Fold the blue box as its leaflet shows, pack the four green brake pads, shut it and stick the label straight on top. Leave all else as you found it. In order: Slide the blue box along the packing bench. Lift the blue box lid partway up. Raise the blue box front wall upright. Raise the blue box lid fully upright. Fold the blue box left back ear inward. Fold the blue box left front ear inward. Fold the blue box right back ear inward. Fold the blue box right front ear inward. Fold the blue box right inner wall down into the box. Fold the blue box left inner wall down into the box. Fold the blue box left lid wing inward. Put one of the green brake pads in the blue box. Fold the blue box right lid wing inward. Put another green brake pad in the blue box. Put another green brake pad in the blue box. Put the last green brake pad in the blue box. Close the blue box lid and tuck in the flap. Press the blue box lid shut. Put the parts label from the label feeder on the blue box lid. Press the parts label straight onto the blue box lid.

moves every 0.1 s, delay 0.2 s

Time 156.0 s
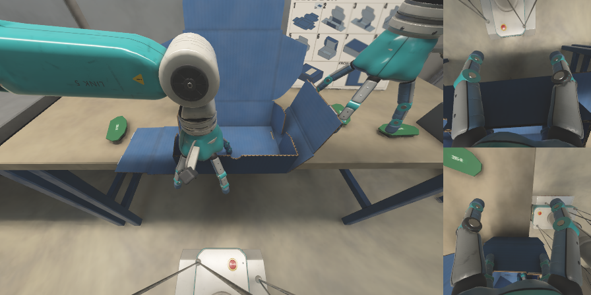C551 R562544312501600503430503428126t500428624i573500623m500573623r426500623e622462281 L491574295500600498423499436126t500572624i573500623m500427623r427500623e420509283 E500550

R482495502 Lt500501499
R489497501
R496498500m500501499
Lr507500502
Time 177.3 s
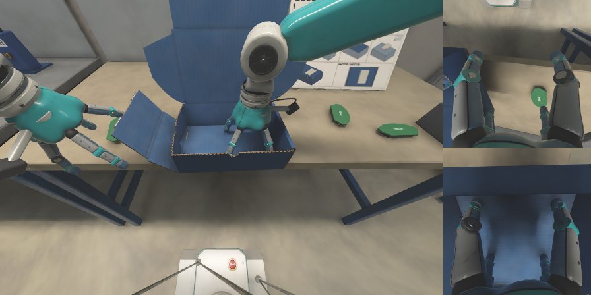C551 R517575315500600500432500426126t500427623i573500623m500573623r427500623e578489296 L440557299515596524436528429126t500573623i573500623m500427623r428500623e368501250 E500550

L508486515493500505500
L509486514493500504500
Rm500493502 L510486513493500504500
L511487513494500504500m500497500
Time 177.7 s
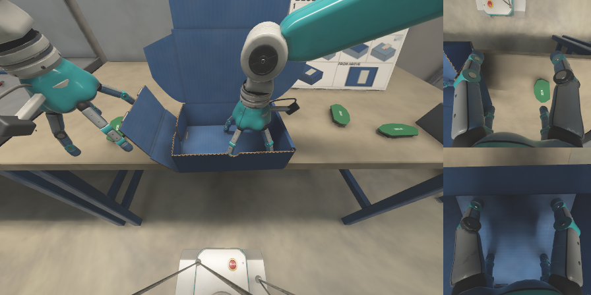C551 R517575315500600500432500426126t500427623i573500623m500573623r427500623e578489296 L443551305508599513434515427126t500573623i573500623m500429623r428500623e375499262 E500550

L512488512494500504500e520499520
L513489511495500504500
L515490509496500503500
Ri489500504m500493503 L516491506497500502500e516492516
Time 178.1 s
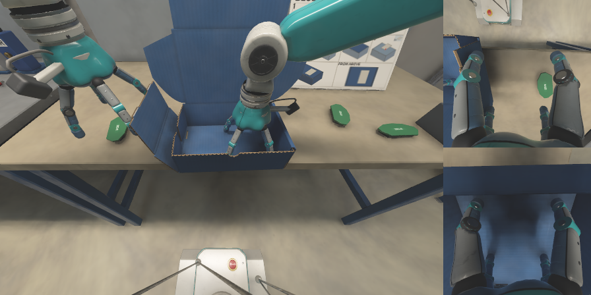C551 R517575315500600500432500426126t500427623i573500623m500573623r427500623e578489296 L448546310503600503433504426126t500573623i573500623m500427623r428500623e383498272 E500550

L518493503e513489515
L518495502m500498499
L511497501
L503498501
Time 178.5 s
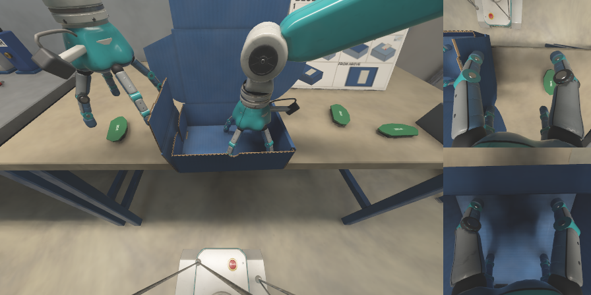C551 R517575315500600500432500426126t500427623i573500623m500573623r427500623e578488296 L455543312500600500433500426126t500573623i573500623m500427624r428500623e390495279 E500550

Rm500492503 Lm500497498
hold
hold
Ri488500504 L506499501
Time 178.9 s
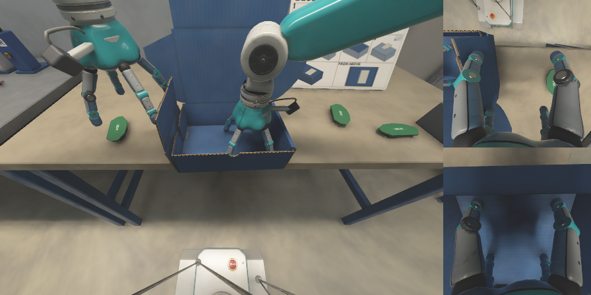C551 R517575315500600500432500426126t500427623i573500623m500573623r427500623e578488296 L457543312500600500433500426126t500573623i573500623m500428623r428500623e392494281 E500550

L513498501
L515498501
Rt500506503 L514499501
L513501501
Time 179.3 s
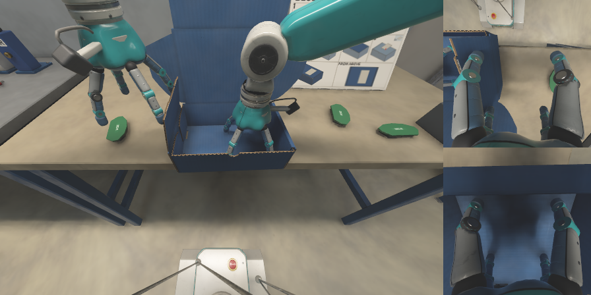C551 R517575315500600500432500426126t500427623i573500623m500573623r427500623e578489296 L461542312500600500433500426126t500573623i573500623m500427623r428500623e394495282 E500550

L514502501
L514504501
L514505500m500497500
Rt500506501 L513506500
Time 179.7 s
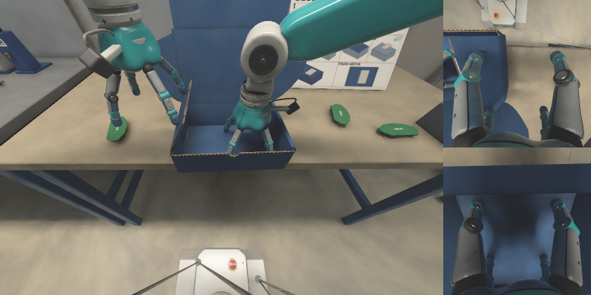C551 R517575315500600500432500426126t500427624i573500623m500573623r427500623e578488296 L466544313500600500433500426126t500573623i572500623m500428623r428500623e399495284 E500550

Rm500492503 L512507501
L511509501m500498499
Rr501500501 L510509501
Ri488500504 L508510501
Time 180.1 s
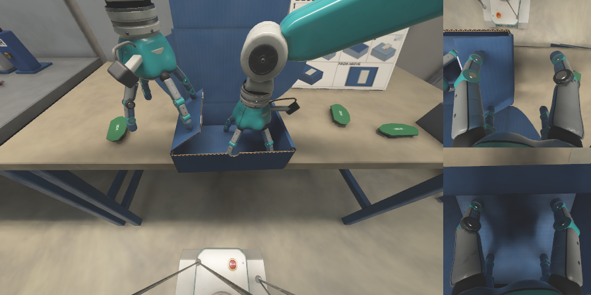C551 R517575315500600500432500426126t500427623i573500623m500573623r427500623e578489296 L472547313500600500433500426126t500573623i572500623m500427624r428500623e404497286 E500550

L507512500
L506513500m500499499
Rr501500500 L505513501m500501500
L503513501
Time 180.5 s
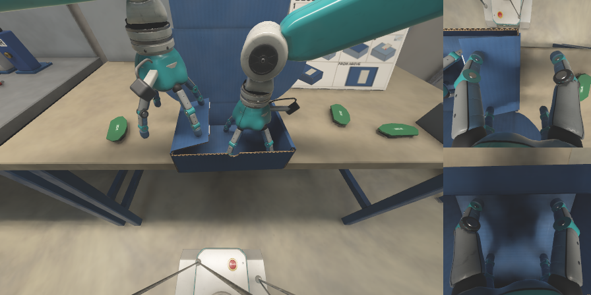C551 R517575315500600500432500426126t500427623i573500623m500573623r427500623e578489296 L475552313500600500433500426126t500573623i572500623m500425623r428500623e408499286 E500550

L501512501m500501500
Rm500491503 L500507500m500501500
hold
L500500500
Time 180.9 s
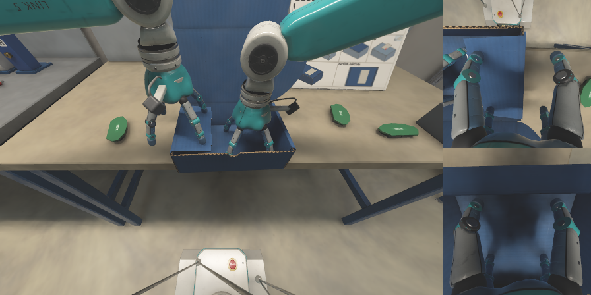C551 R517575315500600500432500426126t500427623i573500623m500573623r427500623e578489296 L476557313500600500433500426126t500573623i573500623m500426623r428500623e409502285 E500550

Lm500502501
Rt500506503i487500504
hold
L501500501t500496500i495500500m500506500r504500500
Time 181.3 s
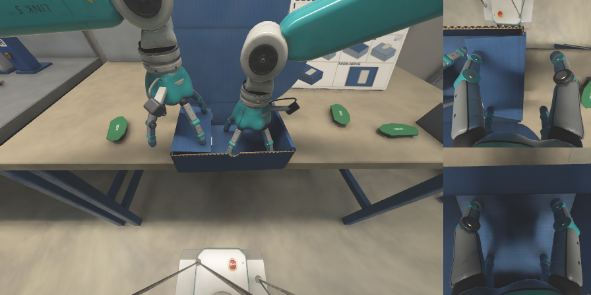C551 R517575315500600500432500426126t500427623i573500623m500573623r427500623e578488296 L476558313500600500433500426126t500573623i573500623m500427623r428500623e409502285 E500550

L506501501t500488500i488500500m500513500r512500500
Rr502500501 L511502501t500488500i488500500m500513500r512500500
L509503501t500490500i488500500m500512500r511500500
Rt500505502 L504505501t500494500i488500500m500513500r511500500
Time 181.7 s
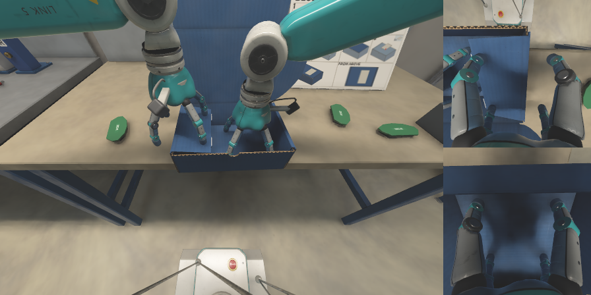C551 R517575315500600500432500426126t500428624i573500623m500573623r427500623e578488296 L478558313500600500433500426116t500564623i565500623m500435623r436500624e410502285 E500550

L501506501t500495500i487500501m500513501r511500500
Rt500505501 L499506501t500496500i494500501m500506501r504500500
L497506501t500495499i495500500m500506500r504500499
L497506500t500493500i496500500r503500500
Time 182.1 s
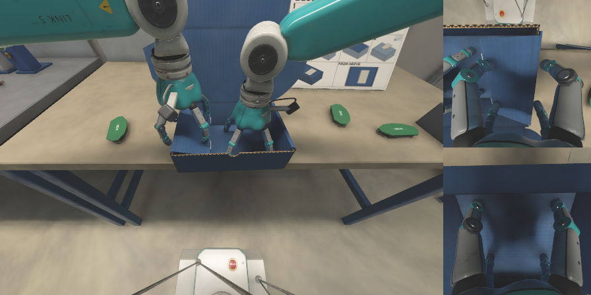C551 R516575315500600500432500426126t500428624i573500623m500573623r427500623e578488296 L480560313500600500433500426094t500555624i554500623m500447623r449500623e413503286 E500550

L497504500t500499500
Lt500498500i495500500
L498500501t500498500
L498500501t500495500i490500500m500510500r510500499e500504497
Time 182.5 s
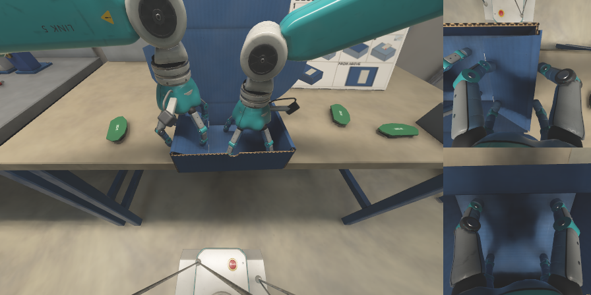C551 R516575315500600500432500426126t500427623i573500623m500573623r427500623e578488296 L479563313500600500433500426088t500550623i552500623m500449623r452500623e412504285 E500550

Lt500487499i477500498m500523498r523500497
Lt500479496i467500493m500533492r530500492
Ri488500503 L500500500t500504500i504500500m500495500r491500500
Li516500502m500483502r484500501
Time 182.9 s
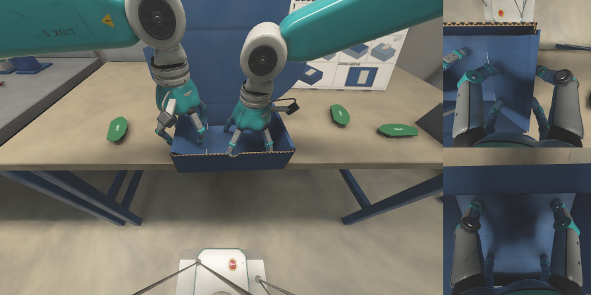C551 R517575315500600500432500426126t500427623i573500623m500573623r427500623e578489296 L479563313500600500433500426065t500540623i539500623m500462622r463500622e412505284 E500550

Lt500514501i523500502m500476503r481500501
Lt500505500i516500500m500490500r491500500
Rt500505502i488500504 Lt500501500m500499500r499500500
Li501500500r503500500
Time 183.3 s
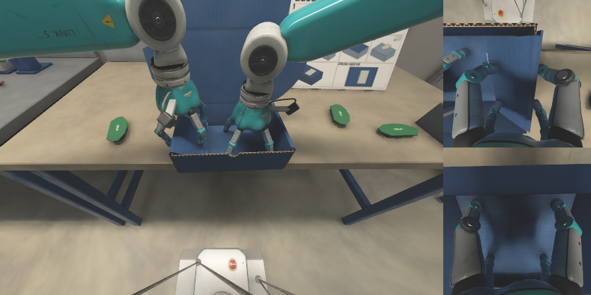C551 R516575315500600500432500426126t500427623i572500623m500573623r427500623e578489296 L479563313500600500433500426084t500548623i549500623m500451623r450500623e412505284 E500550

Li495500500m500503500
Lt500496500i496500500m500505500r504500500
Rr502500500 L499500501t500489500i489500500m500512500r511500500
Ri489500504 L498501500i488500500m500512500r512500500
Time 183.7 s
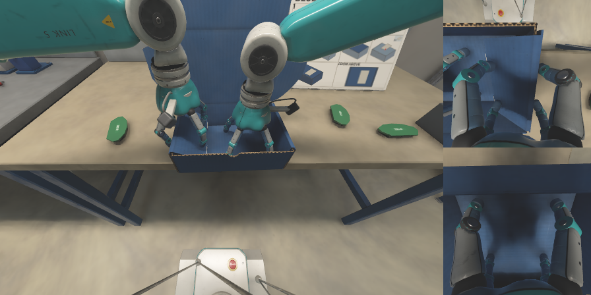C551 R517575315500600500432500426126t500427623i572500623m500573623r427500623e578489296 L479563313500600500433500426085t500548623i552500623m500450623r452500623e412505284 E500550

Rm500492503 L497502500t500489500i488500500m500512500r512500500
Ri489500505m500492504r502500501 L497503500t500502500i488500500m500512500r505500500
L498504500t500498499i496500499m500504499r504500499
Ri489500504 L498504500t500494498i492500498m500508498r508500498
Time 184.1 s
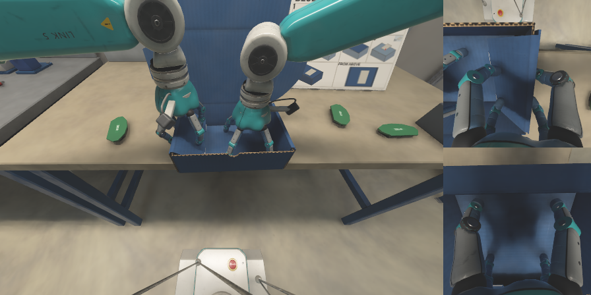C551 R517575315500600500432500426126t500427623i572500623m500573623r427500623e578489296 L478564313500600500433500426064t500537623i541500623m500459623r463500623e412505284 E500550

L498504500t500495499i496500499m500504499r506500499
Rm500492502 L498504500r504500499
Ri490500503 L499503500
L500503500
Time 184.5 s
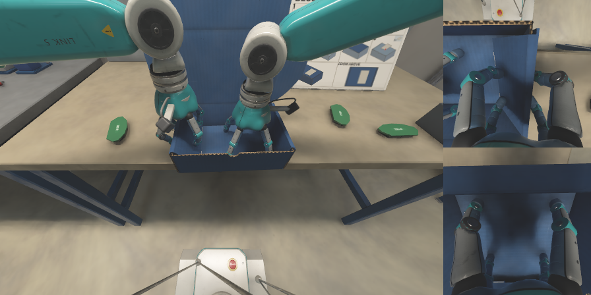C551 R516575315500600500432500426126t500427623i572500624m500572624r427500623e578489296 L477566313500600500433500426056t500533622i537500622m500464622r467500622e412506283 E500550

Rm500493502
Ri490500503
hold
Rr503500502
hold
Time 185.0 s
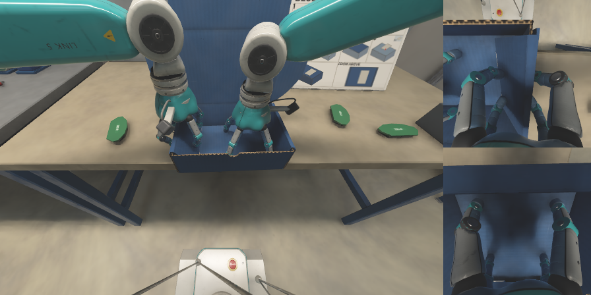C551 R516575315500600500432500426126t500427623i572500623m500573623r427500623e578489296 L477567313500600500433500426055t500533622i536500622m500465622r468500622e412506283 E500550

Ri491500503
L500501501
Rt500504502 L500503501
L499504500
L499505500
L498505501
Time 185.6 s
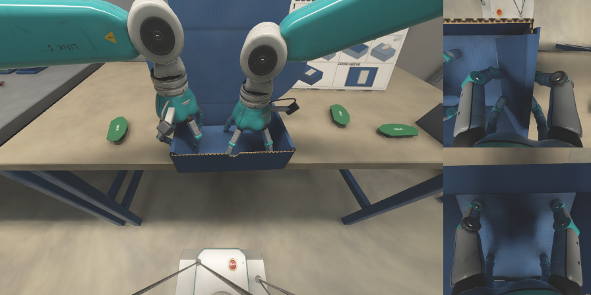C551 R516575315500600500432500426126t500428623i572500623m500572623r427500624e578489296 L477568313500600500433500426055t500533622i536500622m500465622r468500622e412507283 E500550

Rr502500501 L499505501
L499503501
hold
Rr503500500
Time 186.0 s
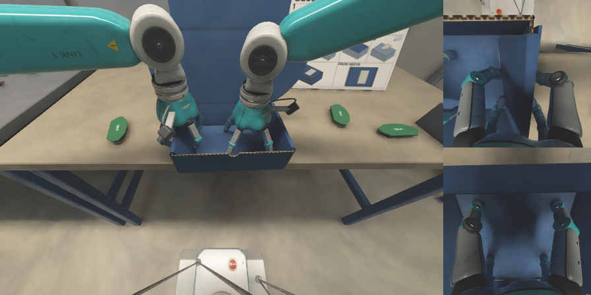C551 R516575315500600500432500426126t500428624i572500623m500572623r427500624e578489296 L477570313500600500433500426055t500533622i536500622m500465622r469500622e412508282 E500550

Ri491500502m500494502
Rt500503501
hold
Rr502500501 Lt500494499i494500499m500506499r506500499
Rt500503501i492500503m500494503
Lt500495500i494500499m500507499r505500500
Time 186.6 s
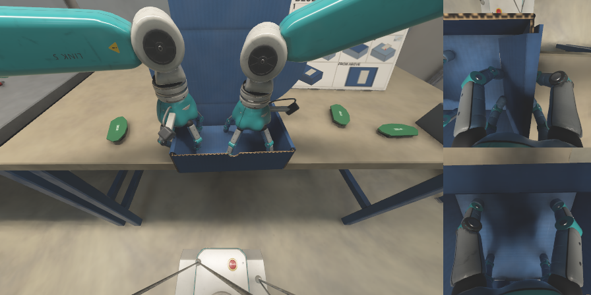C551 R516575315500600500432500426126t500427623i572500623m500572623r428500623e578489296 L477570313500600500433500426055t500533622i536500622m500465622r469500622e412508282 E500550

Lt500495500i492500499m500508499r506500499
Lt500495499i491500498m500509498r508500498
Ri492500504 Lt500494499m500508498r508500498
Rt500502501m500494502 Lt500497500i498500500m500503500r505500500
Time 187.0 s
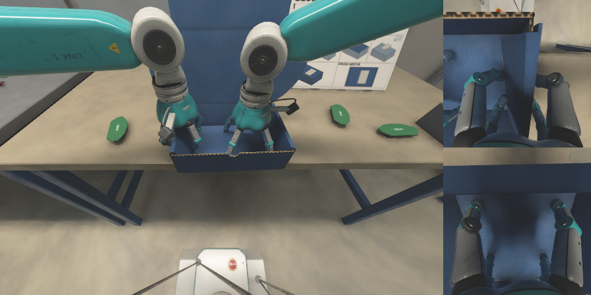C551 R516575315500600500432500426126t500427623i572500623m500573624r427500623e578489296 L477570313500600500433500426043t500527622i530500622m500470622r473500621e412508282 E500550

L501499500r505500499
L500500500t500492497i492500498m500509497r513500495
L499500500t500491496i490500497m499511496r514500494
Rr502500502 L498501500t500488496i486501496m499514495r517501494
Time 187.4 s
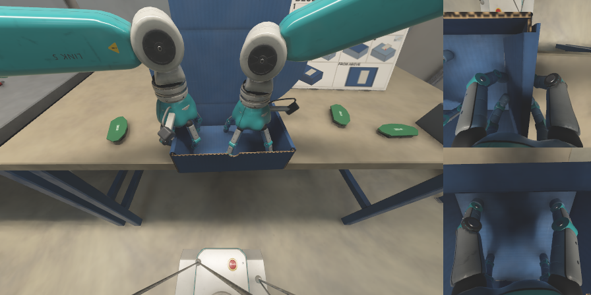C551 R516575315500600500432500426126t500427623i572500624m500572623r427500623e578489296 L476570313500600500433500426039t500525622i527500621m500473622r475500622e412508282 E500550

Ri493500503 L496501500i485501495m499516494r517501493
Ri493500502 L495501500t500488495i483501494m499517493r518501492
L495501500t500488495i482501493m499519493r518501492
Rt500502500m500495501 Li480501492m499520492r518501492
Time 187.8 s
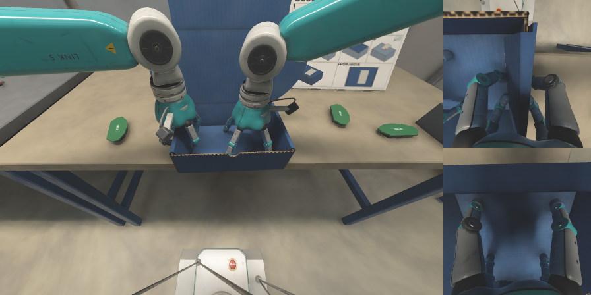C551 R516575315500600500432500426126t500427623i572500624m500572624r427500624e578489296 L476571313501600500433501426035t500522621i527500622m500474622r478500621e411508282 E500550

Rr502500500 L496501500t500489495i479501491m499521491r518501491
Ri493500502 Li479500491m499521490r518500491
Ri493500502 Lt500489494i480500490m499520490r518500490
Lm499518491r518500490
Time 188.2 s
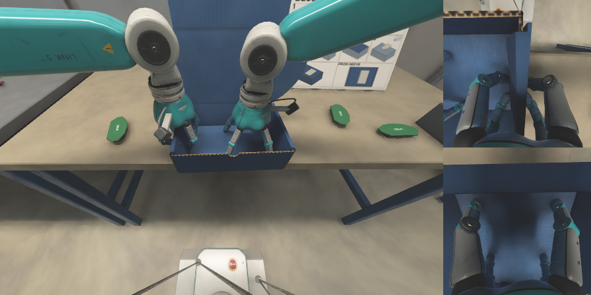C551 R516575315500600500432500426126t500427623i573500623m500572623r427500623e578489296 L475571313501600500433501426026t500518620i522500621m500478621r482500620e410508282 E500550

Rt500502501 Lt500491495i485500493m499515493r517500490
L501500500t500489495i486501494m499514494r519501489
L501502500t500488494i485501493m499515493r520501488
Rm500496502 L501504499t500488494i484501492m499516492r522501487
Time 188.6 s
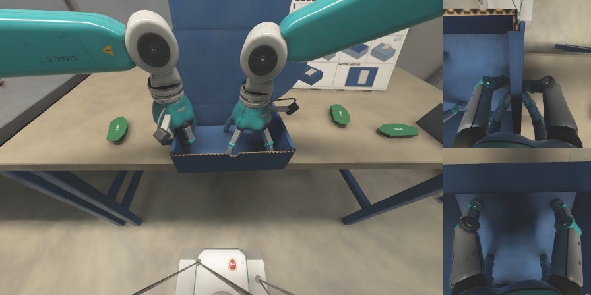C551 R516575315500600500432500426126t500427623i573500623m500572623r427500623e578489296 L474571313500600500433500426013t500512618i514500617m500486618r487500618e410508282 E500550

Rt500503502i493500503 L501506500t500487492i483501490m499517490r523501485
L501507500i482501490m498518489r524501484
Rm500496502 Lt500486491i479500486m500521485
Li478500485m500522485r524500483
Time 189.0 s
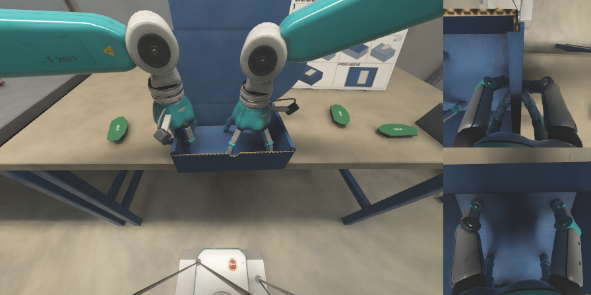C551 R516575316500600500432500426126t500427623i573500623m500572623r427500623e578489296 L474571313500600500433500426011t500511618i513500618m500487618r487500618e410508282 E500550

Rt500503501m500496502
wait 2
R501504499 L501503500
R501500499 L501501500
R501496499 L501500500
R502493499i495500502r502500501 L502500500
R506493503t500501500m500499500r500500501 L506500504
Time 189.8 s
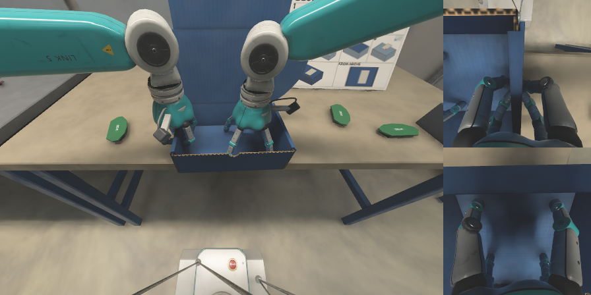C551 R517574315500600500432500426126t500428624i570500624m500571624r428500623e579488296 L474571313500600500433500426011t500511618i513500618m500487618r487500618e410508282 E500550

R511496508t500498499i504500499m500502499r499500500 L511500508500501500500
R513498510i505500498m500503499 L514500510
R514499510500501500500i505500498m500503499 L514500511
R514499509 L514500511500501500500
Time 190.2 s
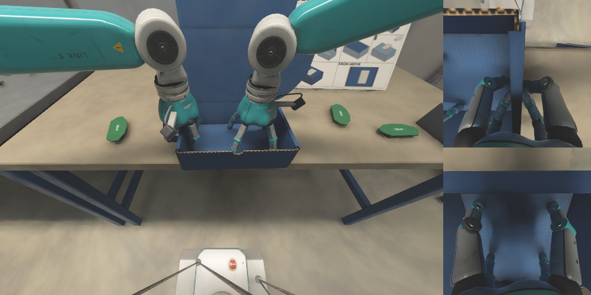C551 R520573317500600500432500426126t500429624i569500625m500570624r428500624e581487296 L478571315500600500433500426011t500511618i513500618m500487618r487500619e413507283 E500550

R513499509 L514500510
R514498510500501500500 L514500510
R514498510 L514500511500501500500
R513498509 L514499511
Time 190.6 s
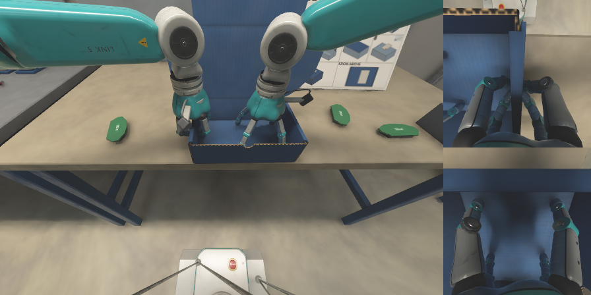C551 R526573322500600500431500427126t500428623i572500624m500572624r428500624e585487295 L484571320500600500432500427011t500512618i513500618m500487618r487500619e420506285 E500550

R513499510500501500500 L514499511
R513499510e504496500 L514499511
R512499509 L513499510500501500500
R507500505 L508499506
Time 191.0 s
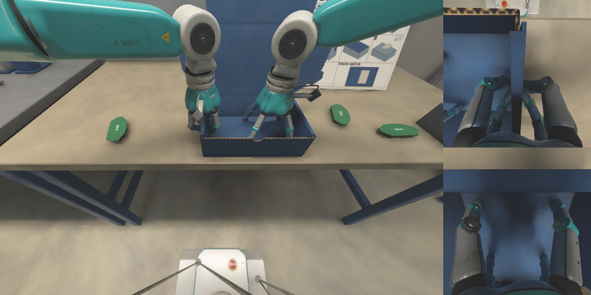C551 R532573326500600500430500428126t500428623i572500623m500572624r428500624e588486295 L490571325500600500431500428011t500512618i513500618m500487618r487500619e428504287 E500550

R503504500
R501505499
R500505499
R500506499
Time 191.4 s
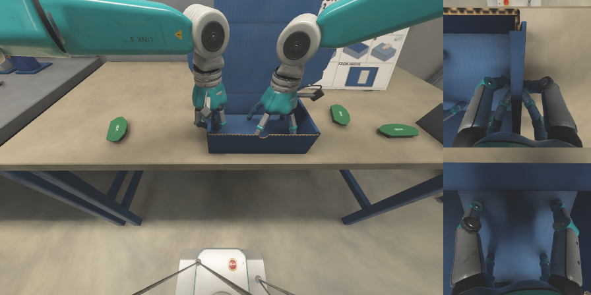C551 R534575328500600500430500428126t500427623i572500623m500572624r428500624e589486295 L492571328501600500430500428011t500512618i513500618m500487618r487500619e434503288 E500550

R500507499
R500508499r500500499
hold
Rm500499500
Ri498500501r499500500
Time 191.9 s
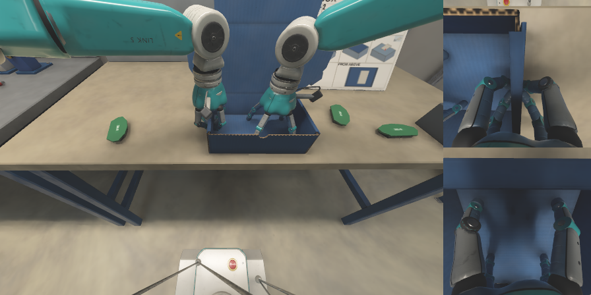C551 R534575329500600500430500428126t500427623i574500623m500573623r428500623e588487295 L492571328501600500431500428011t500511618i513500618m500487618r487500619e434503288 E500550

hold
Ri497500501
Rm500498501 Lt500489493i483500489m500517489r519500488
L499498499t500496498i494500497m500506497r507500497
Ri496500501 L499495499t500501500i501500500m500499500r499500500e498502500
L497484499t500502500i502500500m500498500r498500500
Rt500501501i496500502 L495472499500499500500t500503500i503500500m500497500r496500500
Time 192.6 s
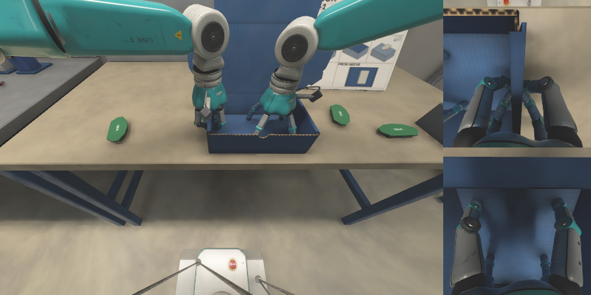C551 R534575329500600501430500428126t500427623i574500622m500574623r427500623e588487295 L492571328501600500430500428012t500512619i514500619m500486619r487500619e434503288 E500550

Rm500497501 L491466500500498500500t500504500i503500500m500497500r496500500
Ri495500502 L488467500500496501500t500516503i515500502m500486502r485500503
Ri495500502 L484470501500495501500t500525504i526500502m500474502r475500504
Rt500502500 L480474502500494500500t500530503i537500499m500465499r469500503e480493501
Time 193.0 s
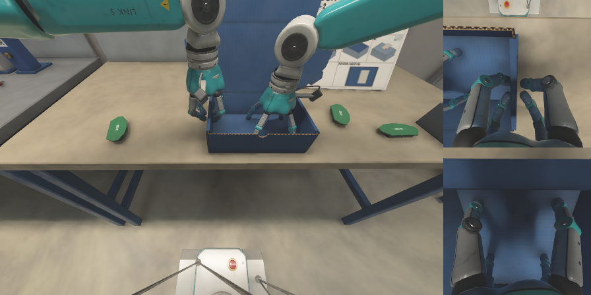C551 R534575329500600501430500428126t500427623i574500623m500573623r427500623e588487295 L490560327501600500432501427026t500517619i522500621m500477621r483500619e429500289 E500550

Rm500497502 L474482505500491500500t500530501i535500499m500459495r468500501
L471490507500490500500t500530500i528500500m500470498r469500500
L469494507499490500500t500522500i517500501m500484500r477500500
Rt500502501i495500503m500496502r500500501 L468494507499489500500m500496502r484500499
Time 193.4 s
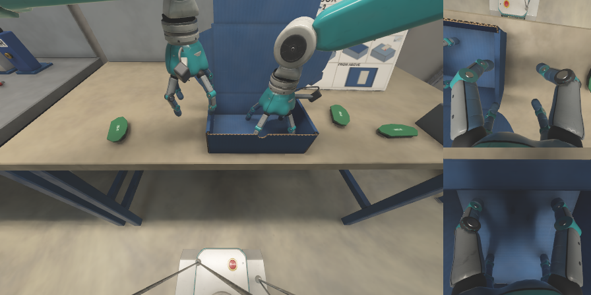C551 R534575329500600500430500428126t500427623i574500623m500574623r427500623e588487295 L481552328500600500440501420104t500553623i560500622m500436621r448500624e421497290 E500550

L468494508500489500500t500506500
L469494509500489500500t500504500e480500495
Rt500502501i494500502r501500500 L474493513500488501500t500502500
L480493518500487501500
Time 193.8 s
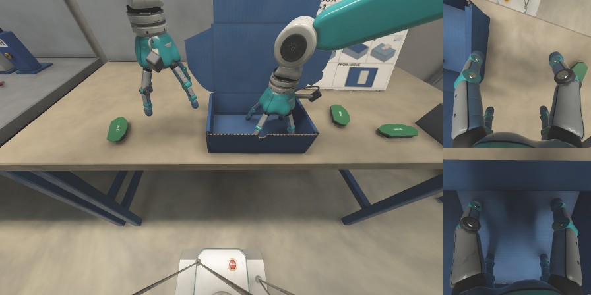C551 R534575329500600500430500428126t500427623i573500623m500573623r427500624e588487295 L466550331501600500454500411126t500572623i573500623m500426623r428500623e410496288 E500550

Rt500502501 L484493523500486500500
Rm500496501 L487494525500485500500
L488494526500484500500
L490493526500485500500
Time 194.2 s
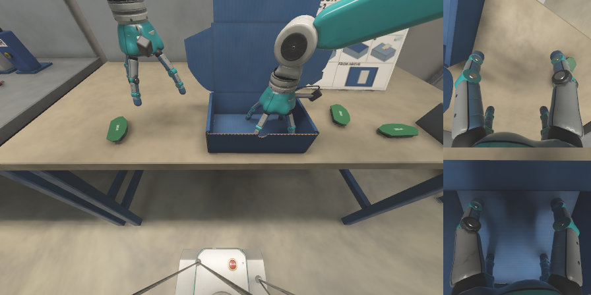C551 R534575329500600500430500428126t500427623i573500623m500573623r427500623e588487295 L457547339500600500474500403126t500573623i573500623m500427623r427500623e406494288 E500550

L496491528500486500500
Rr502500500 L505491529500488500500
Ri493500502 L516490523501492501500
Rm500495502 L522491515501496501500
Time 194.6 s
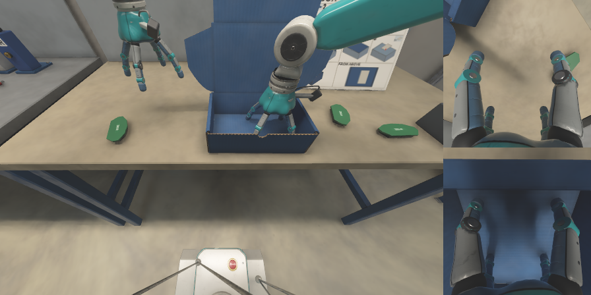C551 R534575329500600500430500428126t500427623i573500623m500573623r427500623e588487295 L454544351501600499496499400126t500573623i573500623m500427623r427500623e412490291 E500550

L515494507
Rr502500501 L505497502
hold
L501499500
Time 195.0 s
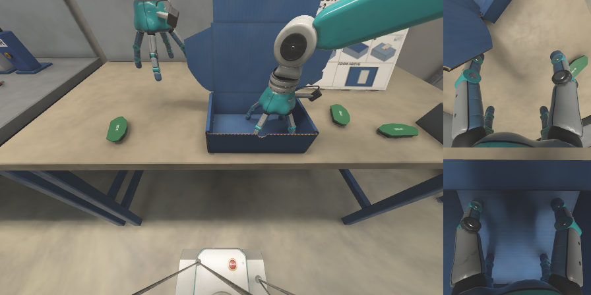C551 R534575329500600500430500428126t500427623i573500623m500573623r427500622e588487295 L460542357500600500502500400126t500573623i573500623m500427623r427500623e424485295 E500550

hold
Rt500503501i493500503
hold
Rm500494502r502500501
Rr502500502
L501499501
Rt500503502i492500503r503500502
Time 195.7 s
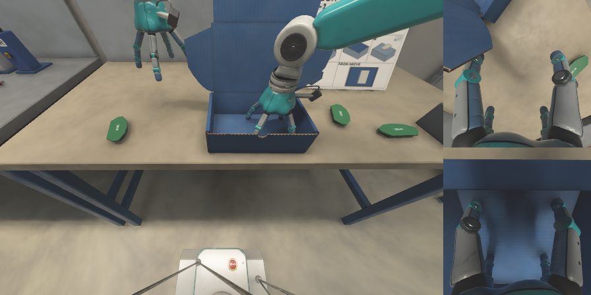C551 R534575329500600500430500428126t500427623i573500623m500573623r427500623e588487295 L461542357500600500502500400126t500573623i573500623m500427623r427500623e424485295 E500550

Rm500494503
Rr503500501
hold
L501498496
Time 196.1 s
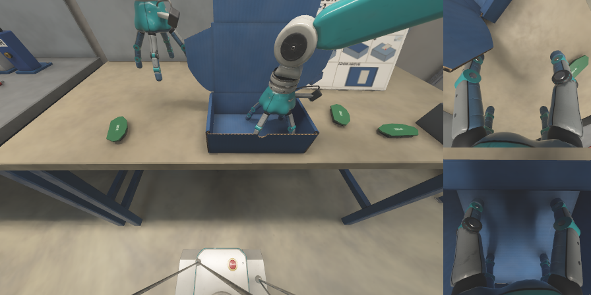C551 R534575329500600501430500428126t500427624i573500623m500573623r427500624e588487295 L461542357500600500502500400126t500573623i573500623m500427623r427500623e424485295 E500550

L501498488
Rt500503500 L500499483
Rm500494502 L500499481e482511494
L502498481499499500500
